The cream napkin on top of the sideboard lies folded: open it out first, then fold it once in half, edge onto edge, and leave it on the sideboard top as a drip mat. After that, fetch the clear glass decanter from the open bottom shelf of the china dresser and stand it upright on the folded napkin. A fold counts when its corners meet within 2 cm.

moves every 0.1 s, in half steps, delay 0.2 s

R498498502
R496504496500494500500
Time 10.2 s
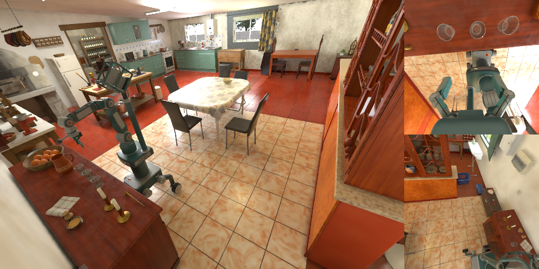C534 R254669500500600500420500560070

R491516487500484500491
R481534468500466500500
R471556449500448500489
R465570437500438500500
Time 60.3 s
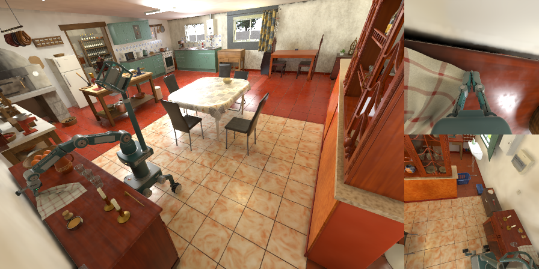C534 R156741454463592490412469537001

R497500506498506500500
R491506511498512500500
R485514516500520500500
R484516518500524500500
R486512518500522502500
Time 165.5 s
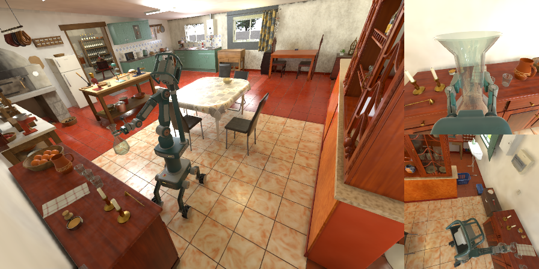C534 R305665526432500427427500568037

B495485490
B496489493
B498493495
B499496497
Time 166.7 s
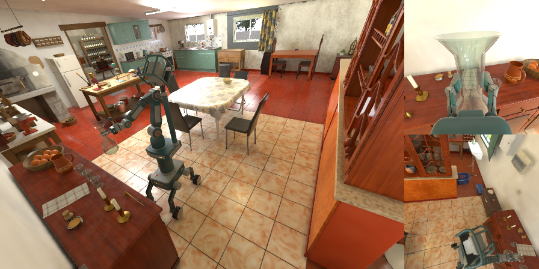C534 R279665526429500430430500571037

B547460500
B544463500
B539467500
B532473500
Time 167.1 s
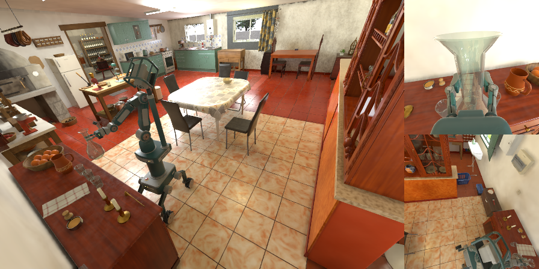C534 R251665514429500430430500571037

B524480500
B514488500
hold
hold
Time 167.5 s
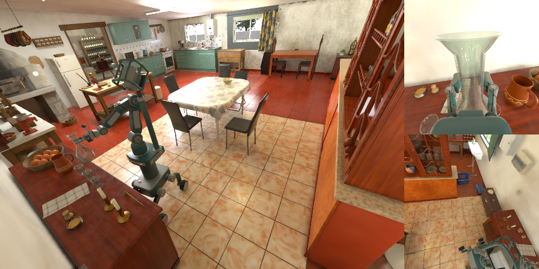C534 R237665508429500430430500571037

hold
hold
hold
R497498492 B500500500
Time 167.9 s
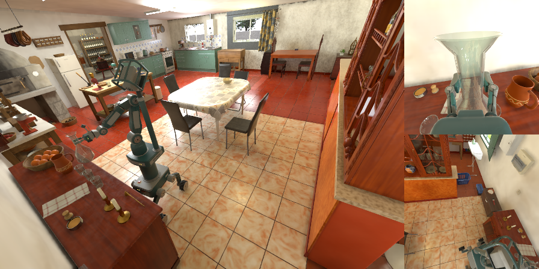C534 R239665508429500429429500571037

R494500479500498500500
R486504457500496500500
R478506438500494500500
R474508422500492500500
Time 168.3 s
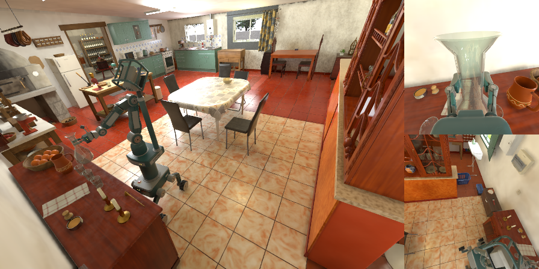C534 R237666503430500429429500570037

R471510412500492500500
R471512409500492500500
R471510410500492500500
R471510410502492500500
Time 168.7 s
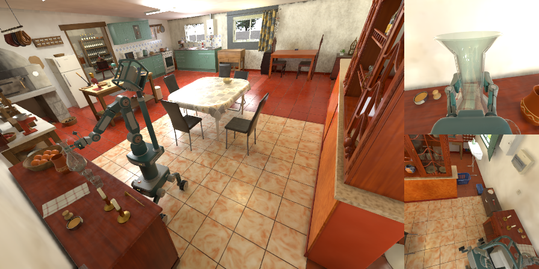C534 R231669484434499425425500566037

R471510410502492500500
R471512412500492500500
R471516416500492500500
R470524427500494500500
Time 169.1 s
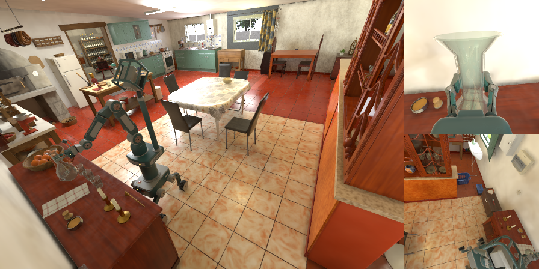C534 R224673464438500421421500562037

R472534439500496500500
R473544452
R476552464
R484554478
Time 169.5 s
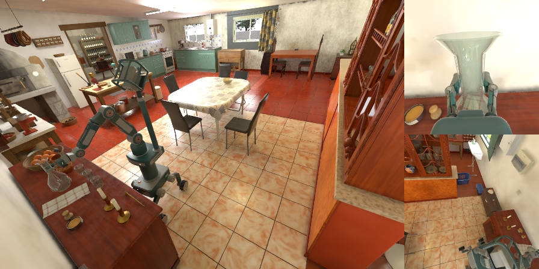C534 R217681450441500419419500559037

R491552487
R495548494
R498542500
R500534504
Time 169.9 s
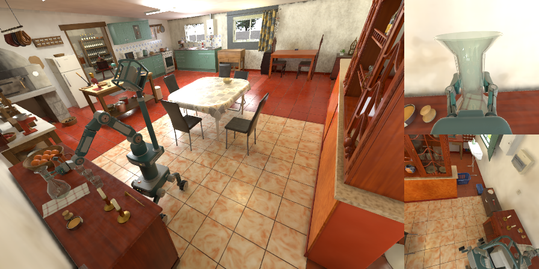C534 R214694446441500419419500559037

R500526504
R500516502
R500510502
R500504502
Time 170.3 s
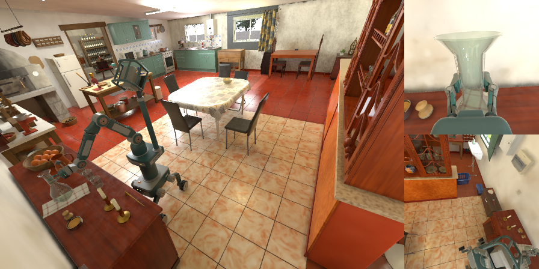C534 R214701446441500419419500559037

R500502502
hold
hold
hold
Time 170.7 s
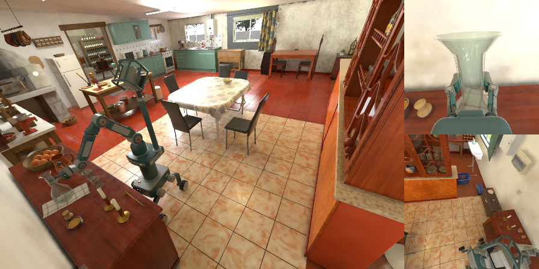C534 R214702446441500419419500559037

hold
hold
R502494504
hold
hold
R500494502
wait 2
R500496502
R500498502
R500500502
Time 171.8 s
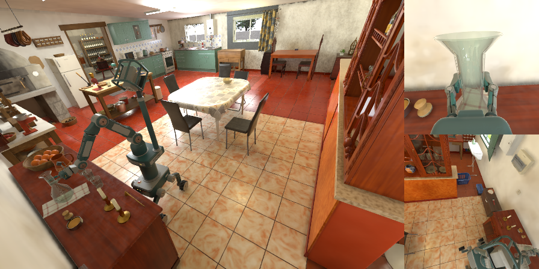C534 R214702446441500419419500559037

hold
R500498502
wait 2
R502498502500500500532
hold
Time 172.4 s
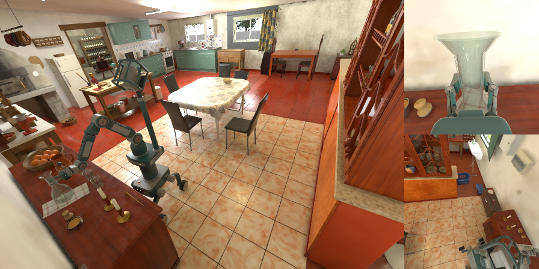C534 R214703446441500419419500559037

hold
hold
hold
hold
